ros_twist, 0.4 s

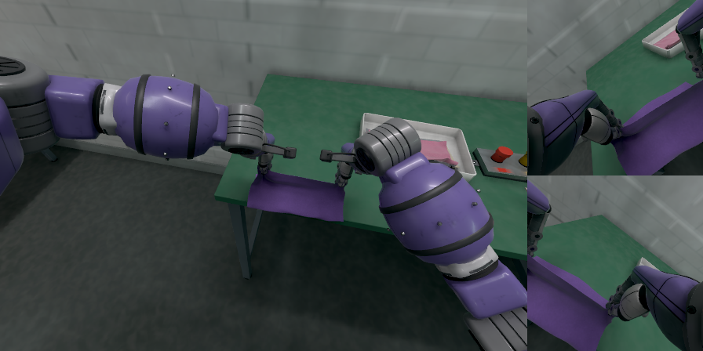R 529 -94 93, -5 0 -100, 100 0 -5, 0, tips 15 42 124, 24 47 125, 7 49 126, -11 43 55. L 527 98 90, -5 0 -100, -100 0 5, 0, tips 16 -46 123, 25 -50 126, 6 -47 125, -10 -43 56. Base. Head 12 50. Camera 139 16 540, 63 13 -77, 21 -98 0

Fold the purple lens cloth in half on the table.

right_twist: {linear: {x: 0.062, y: 0.001, z: -0.072}, angular: {x: -0.01, y: 0.12, z: 0.00}}
right_gripper: {position: 0.000}
right_thumb: {thumb_x: 0.000, thumb_y: 0.000, thumb_z: 0.000}
right_index: {index_x: 0.000, index_y: 0.000, index_z: 0.000}
right_middle: {middle_x: 0.000, middle_y: 0.000, middle_z: 0.000}
right_ring: {ring_x: 0.000, ring_y: 0.000, ring_z: 0.000}
left_twist: {linear: {x: 0.061, y: 0.000, z: -0.069}, angular: {x: 0.00, y: 0.12, z: 0.00}}
left_gripper: {position: 0.000}
left_thumb: {thumb_x: 0.000, thumb_y: 0.000, thumb_z: 0.000}
left_index: {index_x: 0.000, index_y: 0.000, index_z: 0.000}
left_middle: {middle_x: 0.000, middle_y: 0.000, middle_z: 0.000}
left_ring: {ring_x: 0.000, ring_y: 0.000, ring_z: 0.000}
cmd_vel: {linear: {x: 0.000, y: 0.000}, angular: {z: 0.000}}
head: {pan: 0.00, tilt: 0.00}
